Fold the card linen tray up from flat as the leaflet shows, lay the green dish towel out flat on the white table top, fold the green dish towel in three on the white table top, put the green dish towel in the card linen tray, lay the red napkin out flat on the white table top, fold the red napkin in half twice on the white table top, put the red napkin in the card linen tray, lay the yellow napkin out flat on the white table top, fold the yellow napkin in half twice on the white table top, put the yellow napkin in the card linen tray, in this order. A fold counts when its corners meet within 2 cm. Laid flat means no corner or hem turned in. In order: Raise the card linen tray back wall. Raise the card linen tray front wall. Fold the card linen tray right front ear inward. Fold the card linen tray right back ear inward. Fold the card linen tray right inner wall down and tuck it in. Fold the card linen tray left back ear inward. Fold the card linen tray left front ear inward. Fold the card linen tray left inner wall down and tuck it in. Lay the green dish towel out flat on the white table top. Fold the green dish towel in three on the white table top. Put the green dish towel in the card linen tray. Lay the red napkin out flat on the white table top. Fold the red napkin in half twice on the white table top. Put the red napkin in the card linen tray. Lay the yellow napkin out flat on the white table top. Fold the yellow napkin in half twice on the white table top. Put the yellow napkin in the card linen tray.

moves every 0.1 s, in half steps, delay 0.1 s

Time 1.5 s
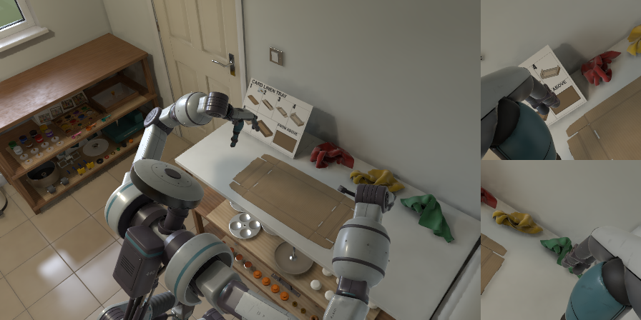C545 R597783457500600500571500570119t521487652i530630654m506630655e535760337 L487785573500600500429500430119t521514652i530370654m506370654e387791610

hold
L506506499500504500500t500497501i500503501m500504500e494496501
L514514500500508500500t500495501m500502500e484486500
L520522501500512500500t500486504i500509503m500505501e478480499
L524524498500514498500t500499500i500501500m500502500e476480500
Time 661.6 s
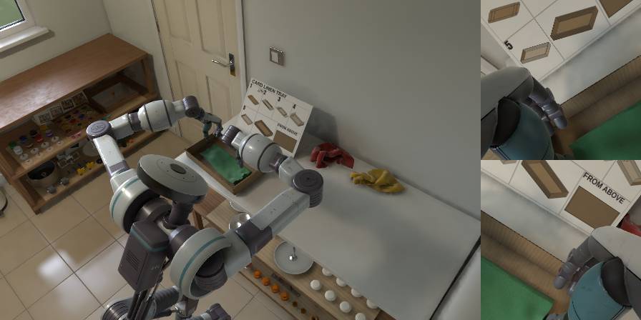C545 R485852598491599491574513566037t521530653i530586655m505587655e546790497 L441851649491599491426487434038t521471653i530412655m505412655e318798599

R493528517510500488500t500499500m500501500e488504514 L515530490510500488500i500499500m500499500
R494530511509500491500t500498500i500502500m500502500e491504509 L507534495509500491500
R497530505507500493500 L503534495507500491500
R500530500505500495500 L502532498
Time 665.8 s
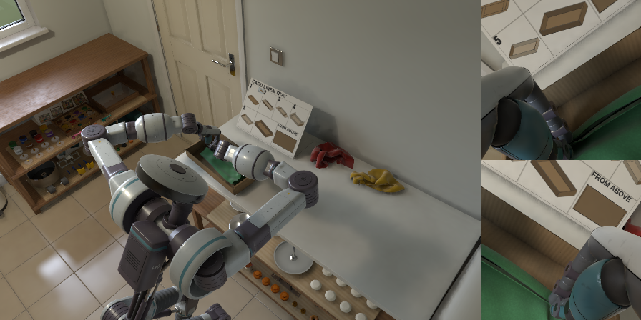C545 R481864599500600500575500566000t521549653i529559654m506561655e543795501 L442865644500600500425500433000t521455654i530437655m506437655e312799594

R488474490503500495500 L490472489503500495500
R486470486503500495500 L486470486503500495500
R482470487503500495500e495474505 L483472484503500495500
R482470487503500495500 L483472484503500495500
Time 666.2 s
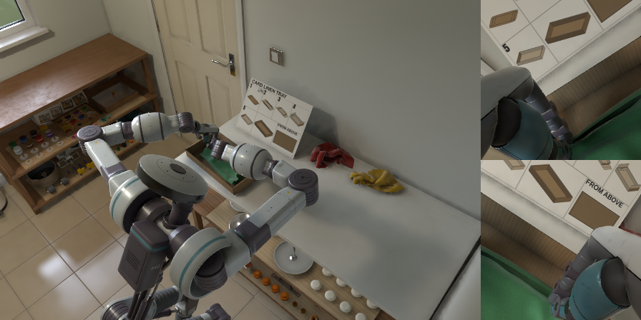C545 R478860597503600503575496566000t521550653i529559654m506561655e542792501 L440859642503600503426504433000t521455654i530437655m506438655e308798592

R482474487503500495500 L484474486503500495500
R484478486 L486478486
R488484488502500498500 L488486488502500498500
R493490493 L495492493
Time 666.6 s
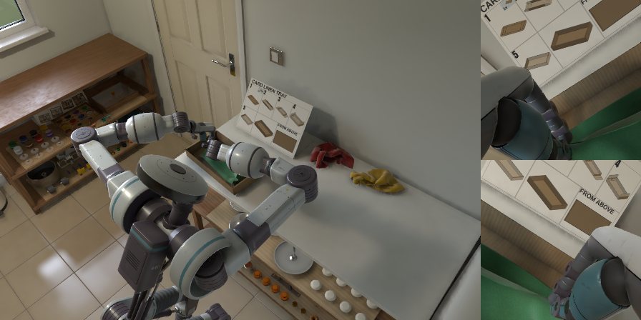C545 R475854594505600505575492566000t521550653i529559654m506561655e541788502 L437854639506600505426508434000t521455654i530437655m506438655e303797588

L498498498
hold
hold
hold
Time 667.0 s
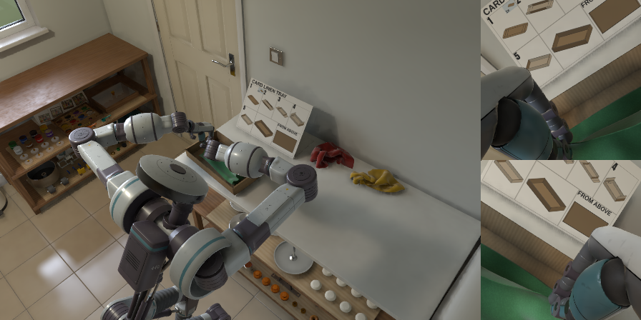C545 R474853593506600506575491566000t521550653i529559654m506561655e541787502 L436853638507600506426509434000t521455654i530437655m506438654e302796587

hold
hold
L498502500
hold
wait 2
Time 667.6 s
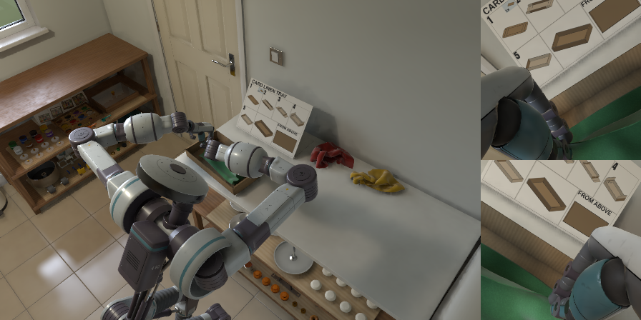C545 R474853593506600506575492566000t521550653i529559654m506561655e541787502 L436853638507600506426509434000t521455654i530437655m506438654e301796586

hold
hold
hold
hold
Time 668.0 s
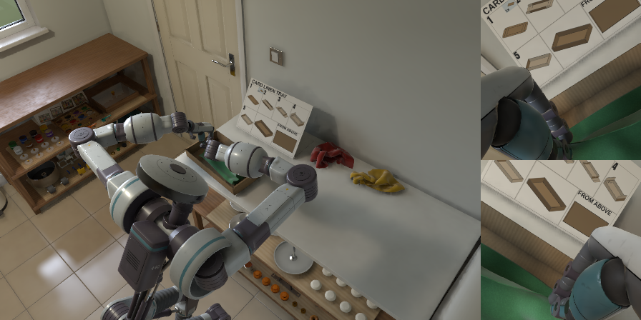C545 R474853593506600506575492566000t521550653i529559654m506561655e541787502 L436853638507600506426509434000t521455654i530437655m506438654e301796586

hold
hold
hold
hold
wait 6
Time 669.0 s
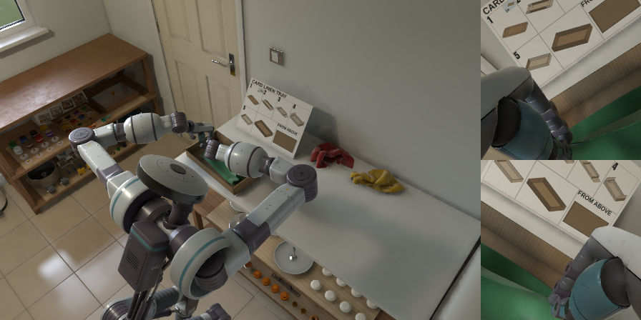C545 R474853593506600506575492566000t521550653i529559654m506561655e541787502 L436853638507600506426509434000t521455654i530437655m506438654e301796586

hold
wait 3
R500500498 L500498500
R495494493502500498500 L493492495502500500500
R488486488 L486486490502500498500
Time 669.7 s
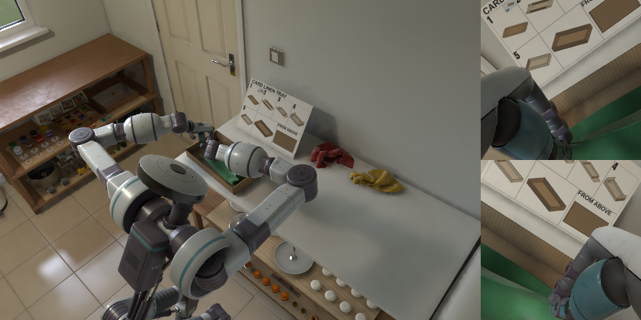C545 R474853593506600506575492566000t521550653i529559654m506561655e541787502 L436853638507600506426509434000t521455654i530437655m506438654e301796586

R481478483502500498500 L481480483502500498500
R477474481501500496500e493478505 L479476479502500498500
R477474481503500495500e489476508 L477476479504500497500
R477476481e489480508 L477476479503500495500
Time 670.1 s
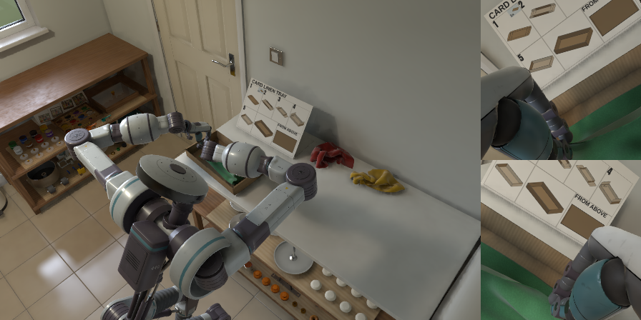C545 R471849590508599507574489566000t521550653i529559654m506561655e540785503 L432849635508599507426511434000t521455654i530437655m506438654e297795583

R479480483502500498500 L477480481
R483482484 L482480487502500498500
R491490491 L489490494
hold
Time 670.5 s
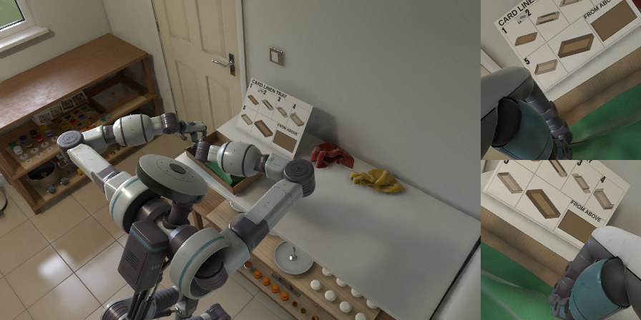C545 R467844587510599509574486566000t521550653i529559654m506561655e539782504 L428844631510599509426514434000t521455654i530437655m506438654e292793577

hold
hold
hold
hold
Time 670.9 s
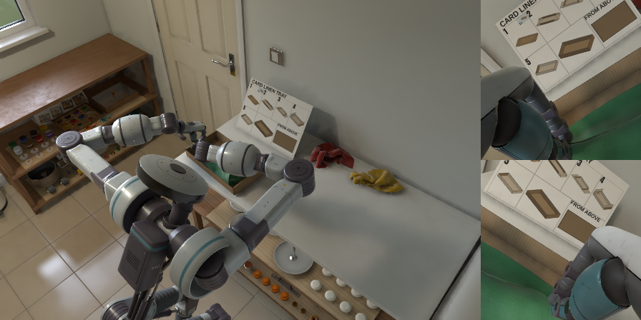C545 R466844587510599509574487566000t521550653i529559654m506561655e538782504 L428844631510599509426514434000t521455654i530437655m506438654e291793577

hold
hold
hold
hold
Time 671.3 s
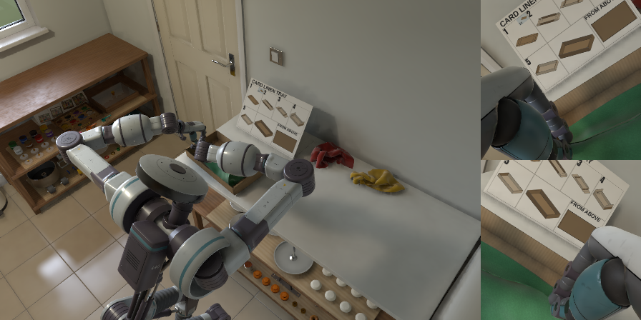C545 R466844586510599509574487566000t521550653i529559654m506561655e538782504 L427844631510599509426514434000t521455654i530437655m506438654e291793577

hold
hold
hold
hold
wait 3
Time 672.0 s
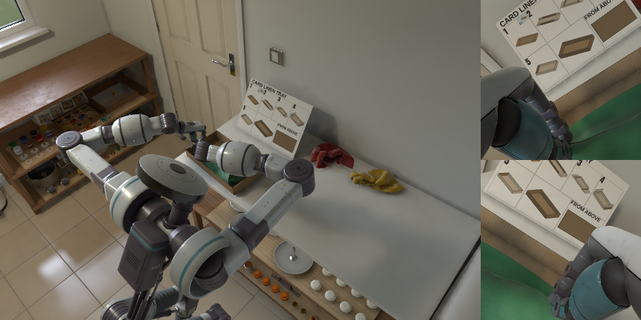C545 R466844586510599509574487566000t521550653i529559654m506561655e538782504 L427844631510599509426514434000t521455654i530437655m506438654e291793577

hold
hold
hold
hold
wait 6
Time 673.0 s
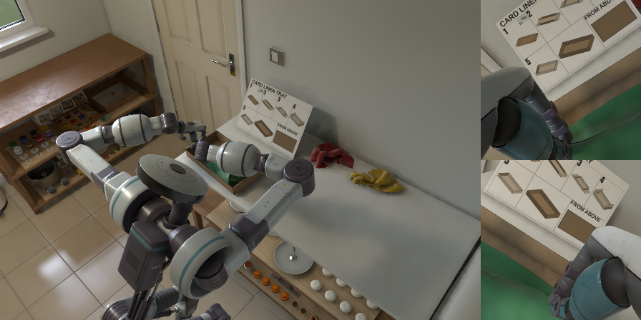C545 R466844586510599509574487566000t521550653i529559654m506561655e538782504 L427844631510599509426514434000t521455654i530437655m506438654e291793577

hold
hold
hold
hold
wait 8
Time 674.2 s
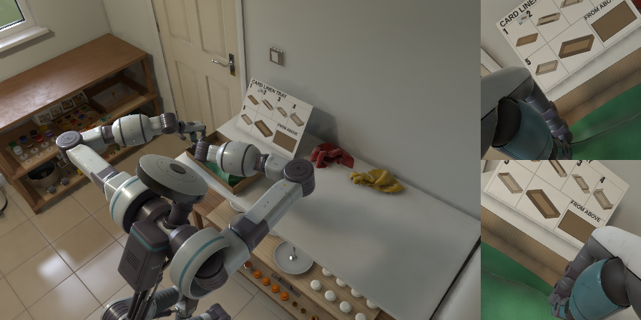C545 R466844586510599509574487566000t521550653i529559654m506561655e538782504 L427844631510599509426514434000t521455654i530437655m506438654e291793577

hold
hold
hold
hold
hold
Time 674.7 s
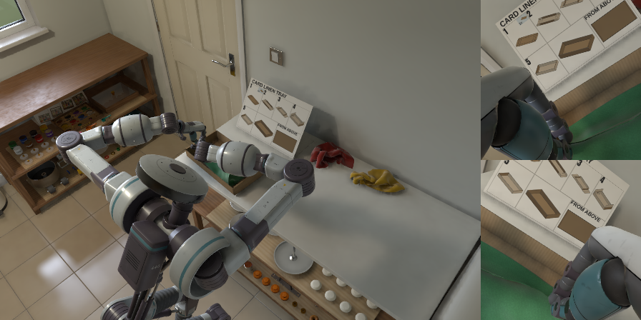C545 R466844586510599509574487566000t521550653i529559654m506561655e538782504 L427844631510599509426514434000t521455654i530437655m506438654e291793577

hold
hold
hold
hold
hold
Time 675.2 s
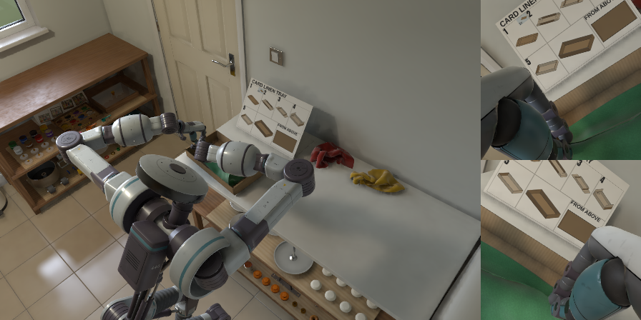C545 R466844586510599509574487566000t521550653i529559654m506561655e538782504 L427844631510599509426514434000t521455654i530437655m506438654e291793577

hold
hold
hold
hold
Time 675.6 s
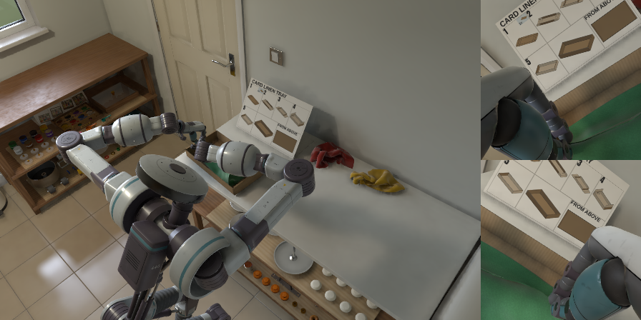C545 R466844586510599509574487566000t521550653i529559654m506561655e538782504 L427844631510599509426514434000t521455654i530437655m506438654e291793577

hold
hold
hold
hold
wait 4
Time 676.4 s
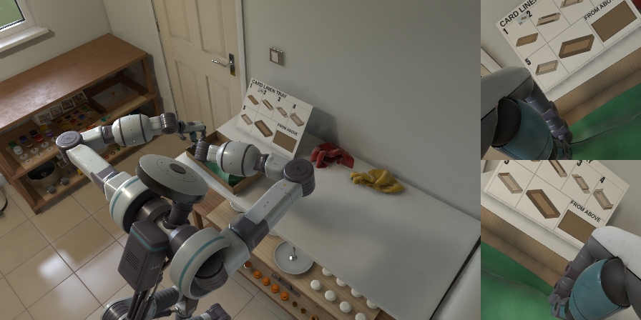C545 R466844586510599509574487566000t521550653i529559654m506561655e538782504 L427844631510599509426514434000t521455654i530437655m506438654e291793577

hold
hold
hold
hold
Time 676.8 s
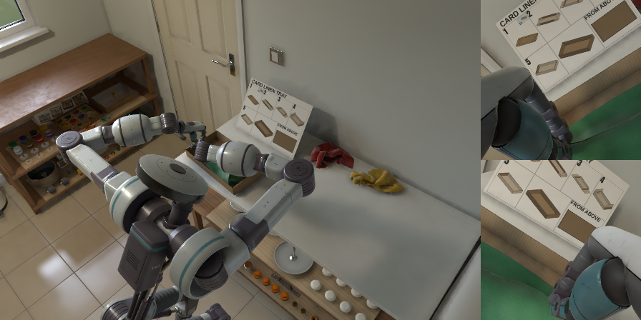C545 R466844586510599509574487566000t521550653i529559654m506561655e538782504 L427844631510599509426514434000t521455654i530437655m506438654e291793577

hold
hold
hold
hold
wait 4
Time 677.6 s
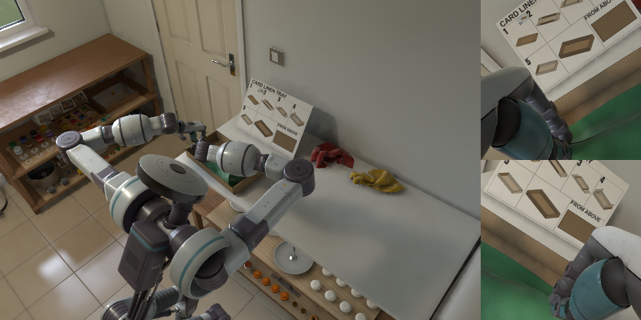C545 R466844586510599509574487566000t521550653i529559654m506561655e538782504 L427844631510599509426514434000t521455654i530437655m506438654e291793577

hold
hold
hold
hold
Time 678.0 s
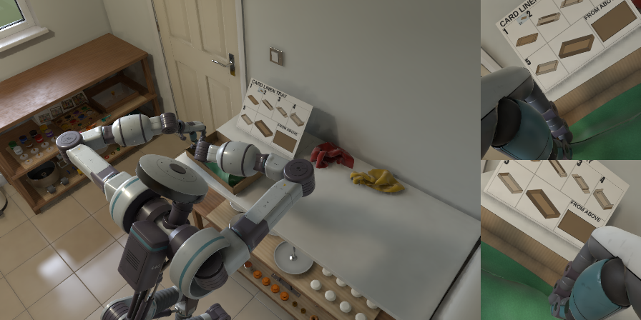C545 R466844586510599509574487566000t521550653i529559654m506561655e538782504 L427844631510599509426514434000t521455654i530437655m506438654e291793577

hold
hold
hold
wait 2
R495494495 L495494495498500502500
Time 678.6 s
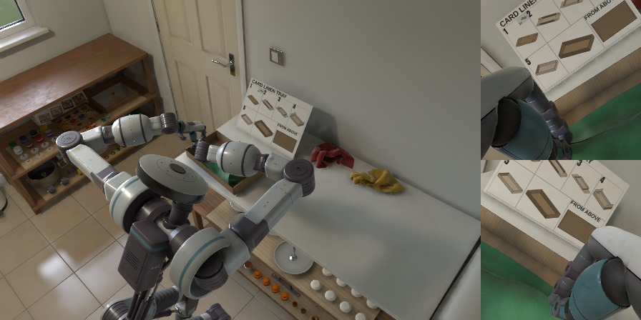C545 R466844586510599509574487566000t521550653i529559654m506561655e538782504 L427844631510599509426514434000t521455654i530437655m506438654e291793577

R488488490498500502500 L488488488496500503500
R484486486497500505500e496482501 L483486484497500505500
R483490484495500505500e492470501 L481486483495500505500
R481492483493500505500e494460499 L479490481495500507500
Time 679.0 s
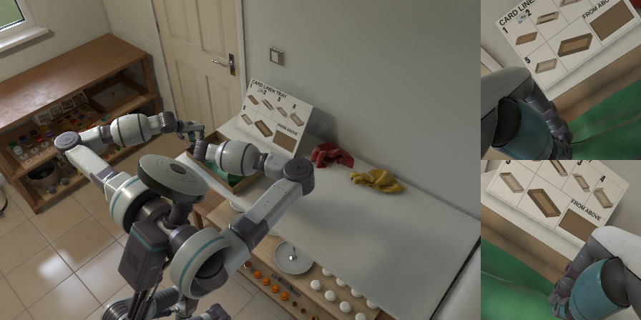C545 R464842584508599508574489566000t521550653i529559654m506561655e538780504 L425842629508599507426511434000t521455654i530437655m506438654e290793575

R479496481493500507500e494476501 L479496481493500507500
R477500481491500509500e500496500 L479504479491500509500
R479506483490500512500e502512502 L479506481489500510500e495504497
R481510485492500511500 L481510483489500510500
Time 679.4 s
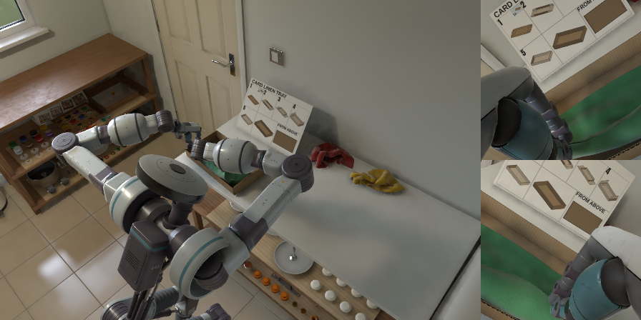C545 R459842580503600502575497566000t521550653i529559654m506561655e537776504 L420841624503600502426504433000t521455654i530437655m506438654e289792573

R483518484491500509500 L481516485491500509500
R486516486493500507500 L486516486493500509500
R486516490493500507500 L488516490493500509500
R491510493 L493510493
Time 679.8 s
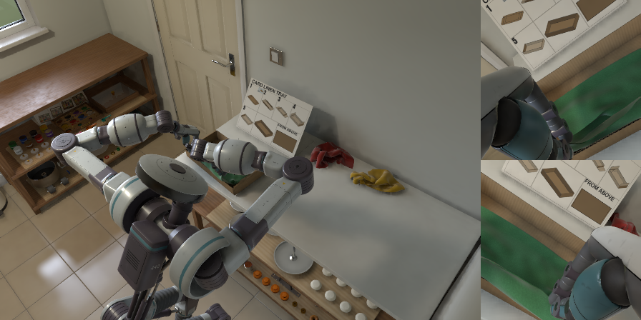C545 R455845577496600497575505566000t521550653i529559654m506561655e537779505 L417844621497600497426495433000t521455654i530437655m506438654e288793573

L498504498
hold
L500500500
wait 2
R498504498498498502500 L495504497
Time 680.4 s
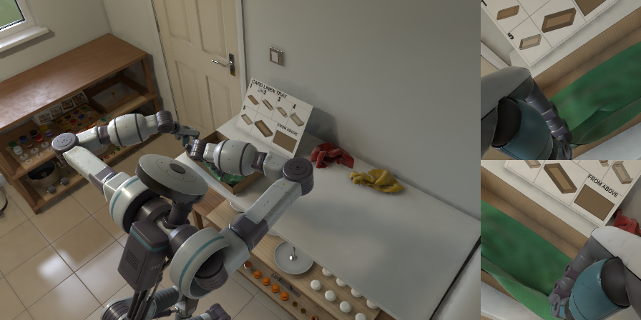C545 R454846576495600496575507566000t521550653i529559654m506561655e537781505 L416845620495600495426493433000t521455654i530437655m506438654e288793573

R495508493496496503500 L493508493498500502500
R490512489497496505500 L488512490496500503500
R486512488497494505500 L488512490496500503500
R484514488495492505500 L486514488496500503500
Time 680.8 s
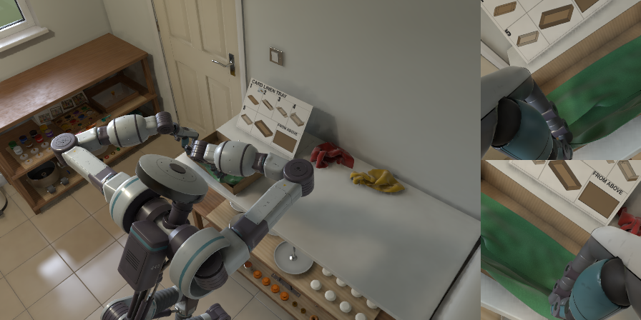C545 R453847575493600494573510568000t521550653i529559654m506561655e538782505 L414847619493600494426491434000t521455654i530437655m506438654e288792572

R484514488495492505500 L486514486497500505500
R486516488495494505500 L486514486
R488514488495494505500 L488512486496500503500
R488510488495494505500e500504500 L490510487496500503500
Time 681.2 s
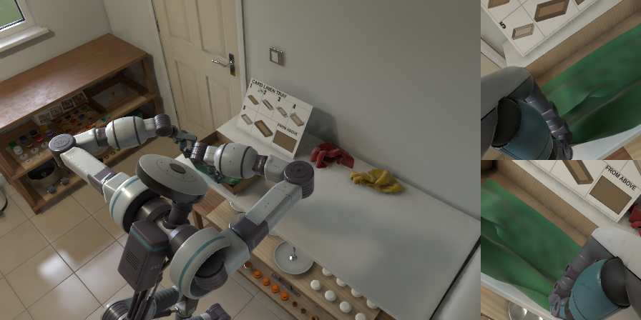C545 R450850572490599489569514571000t521550653i529559654m506561655e538785505 L411850616491599492426488434000t521455654i530437655m506438654e286792570

R488508490 L491508491
R493504493498498502500t502511496i500496498m500499498 L493506495498500502500
R497502494t501506499i500501500m500502499
R499500496t500498500i500509501m500508500
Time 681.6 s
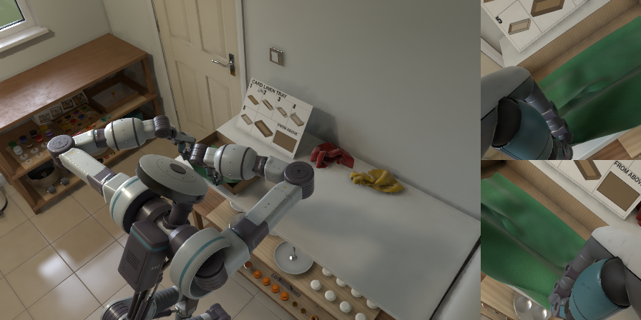C545 R448852570488598487567517573000t521550653i530560654m506562654e538786505 L409851614490599490426486434000t521455654i530437655m506438654e285792569

R497500494t500499501i500506501m500504500
R495500495t500495500i500507500m500507500
Rt500498500i500503500m500502500
R495500497t500495500i500505500m500505500
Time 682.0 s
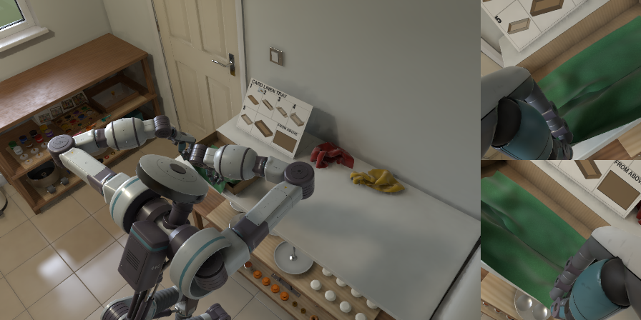C545 R447852569488598487567517573000t521548653i530568654m506569654e539786505 L409851614490599490426486434000t521455654i530437655m506438654e285792569

R497498494t500498500i500502500m500501500
R503488491t500495500i500505500m500504500
R511476492t500498500i500502500m500501500
R515470492t501495500i500505500m500505500
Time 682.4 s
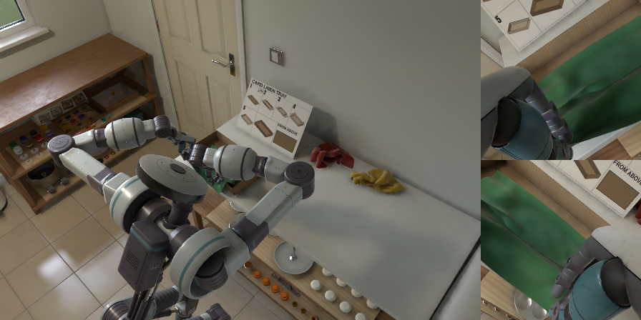C545 R447850568488598487567517573008t521544653i530572654m506572654e539786504 L409852614490599490426486434000t521455654i530437655m506438654e285792569

R517470493t501498500i500502500m500502500
R521476495t500496500i500504500m500505500
R526484498t500498500i500502500m500502500
R530494499t500495500i500505500m500505500
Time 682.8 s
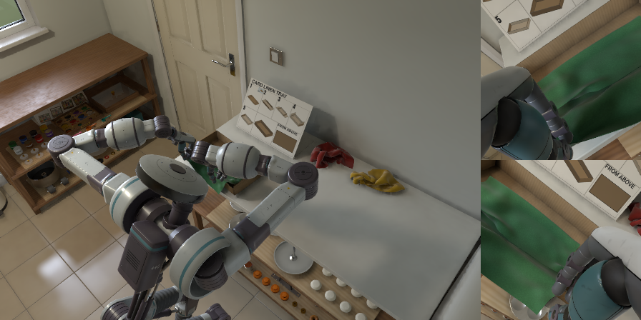C545 R451845567488598487567517573015t521540653i530576654m506576654e542783501 L409851614490599490426486434000t521455654i530437655m506438654e285792569

R535500503500502500500t500498500i500502500m500501500e519494477
R539502506t500496500i500504500m500504500
R542504510500502500500t500498500i500502500m500502500
R544508511500502500500t500495500i500505500m500505500 L500500500
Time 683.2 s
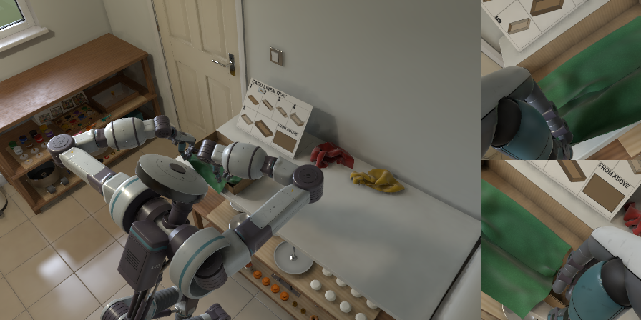C545 R459844567488598487567517572023t521536653i530580654m506580654e546782496 L409851614490599490426486434000t521455654i530437655m506438654e285791569

R543508514500502500500t500498500i500501500m500501500
R543508516500502500500t500496500i500504500m500504500
R539508516500502500500t500498500i500501500m500502500
R537510515t500495500i500505500m500505500e513500482
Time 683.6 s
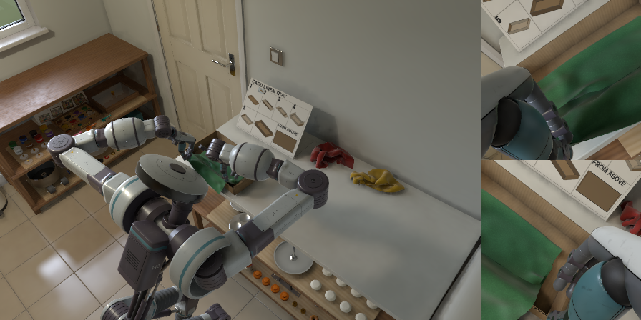C545 R467846570488598487568518571030t521533653i530583654m506583654e550784492 L409851614490599490426486434000t521455654i530437655m506438654e285791569

R532512513t500494500i500505500m500505500
R522508509
hold
Ri500501500
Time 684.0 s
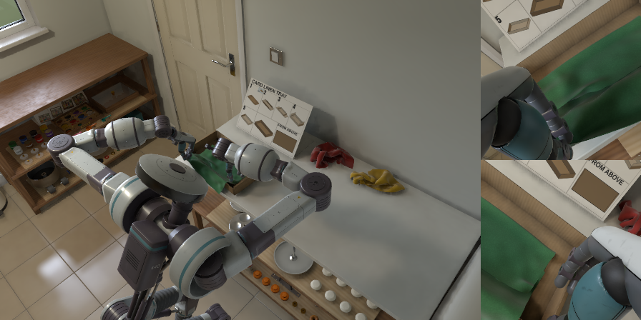C545 R473848573488598487568518571041t521527653i530589654m506589654e552785489 L409851614490599490426486434000t521455654i530437655m506438654e285791569

hold
hold
hold
hold
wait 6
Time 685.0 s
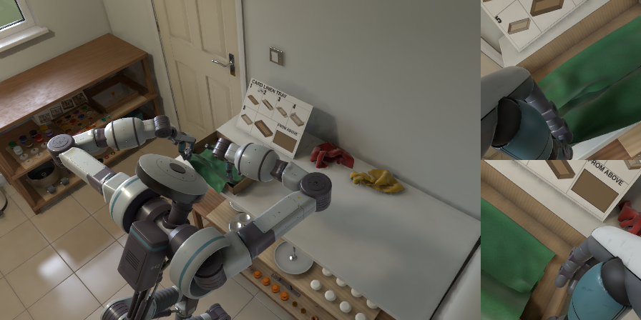C545 R473848573488598487568518571042t521526653i530589654m506589654e552785488 L409851614490599490426486434000t521455654i530437655m506438654e285791569

hold
hold
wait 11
R500494514502492500500t501502500i500499500m500499500
R501490530502484498500
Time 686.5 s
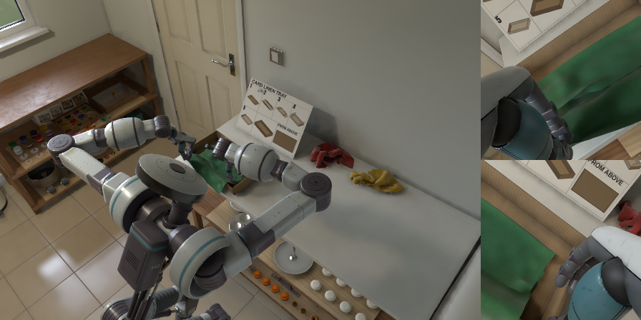C545 R473848573488598487568518571042t521526653i530589654m506589654e552785488 L409851614490599490426486434000t521455654i530437655m506438654e285791569

R500488540504480497500t501508499i500496499m500498500
R498490543504478499500t500502500i500498500m500498500
R497490545504476499500t500503500i500496500m500496500
R495492545504474497500t500502501m500496501
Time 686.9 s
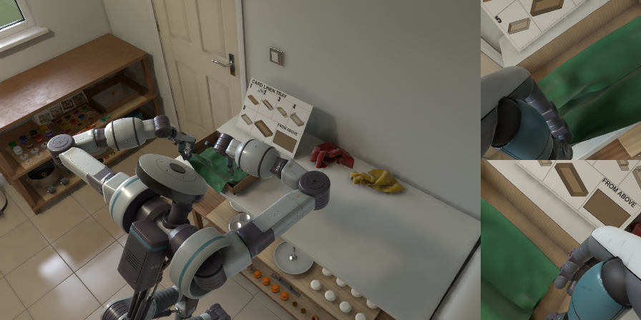C545 R473845581491599488557515581035t522531653i530586654m506587654e551785490 L409851614490599490426486434000t521455654i530437655m506438654e285791569

R494494552506472497500i500496500m500496500e490498514
R492496556506470499500t500503500i500496500m500495500e490500514
R491496558506468499500t499505500i500496501m500494500
R487496561506468499500i500496500m500495500
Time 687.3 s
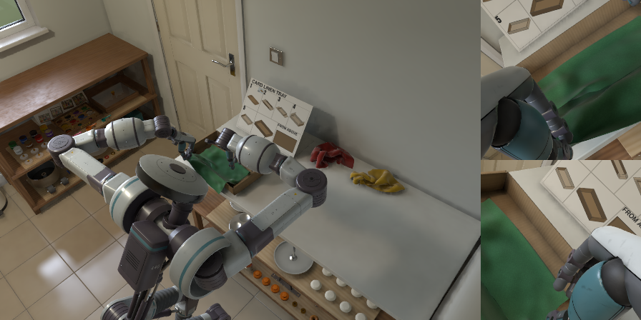C545 R472844592495599489539512591027t522534653i530582654m506581654e549784493 L409851614490599490426486434000t521455654i530437655m506438654e285792569

R483500563506466499500t500504500i500495500m500495500
R480500566506464499500t500505500i500494500m500495500e480512525
R472502569506462501500t500505500i500495500e474514530
R467502574508462501500t500505500i500496500m500497500e471518535
